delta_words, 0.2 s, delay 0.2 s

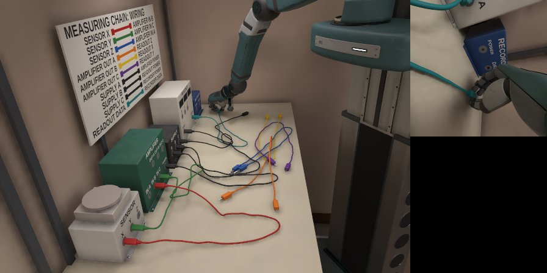R 15 550 1419, 10 82 56, -89 -17 41, 15, tips 15 33 124, 24 62 126, 6 63 125. Base. Camera 567, -4 44 90, 100 9 0

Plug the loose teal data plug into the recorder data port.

R right 1 down 2 tipaway 0 close 7t501505501i500495500m500499500
